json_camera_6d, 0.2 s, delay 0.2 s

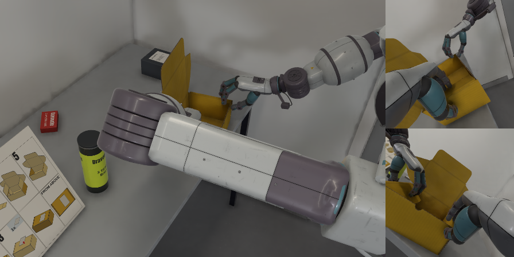R 137 -94 1516, -55 52 66, -79 -58 -19, 24, tips 22 37 152, 30 77 154, 6 87 154. L -8 33 1395, 0 59 81, -27 78 -57, 53, tips 22 -21 153, 29 -94 155, 6 -95 155. Base. Camera 1810, 4 -76 -65
{"right": {"position": [0.137, -0.094, 1.516], "rotation": [-0.282, 0.623, -0.730, -0.788, -0.584, -0.194], "gripper": 0.024, "thumb": [0.022, 0.037, 0.152], "index": [0.030, 0.077, 0.154], "middle": [0.006, 0.087, 0.154]}, "left": {"position": [-0.008, 0.033, 1.395], "rotation": [0.962, 0.221, -0.161, -0.273, 0.777, -0.567], "gripper": 0.053, "thumb": [0.022, -0.021, 0.153], "index": [0.029, -0.094, 0.155], "middle": [0.006, -0.095, 0.155]}, "base": [0.000, 0.000, 0.000]}

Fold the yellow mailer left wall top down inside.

{"right": {"position": [0.137, -0.092, 1.518], "rotation": [-0.282, 0.621, -0.731, -0.791, -0.582, -0.189], "gripper": 0.023, "thumb": [0.022, 0.038, 0.152], "index": [0.030, 0.078, 0.154], "middle": [0.006, 0.084, 0.154]}, "left": {"position": [-0.013, 0.048, 1.397], "rotation": [0.959, 0.248, -0.134, -0.279, 0.762, -0.585], "gripper": 0.043, "thumb": [0.023, -0.027, 0.153], "index": [0.029, -0.090, 0.154], "middle": [0.006, -0.091, 0.154]}, "base": [0.000, 0.000, 0.000]}
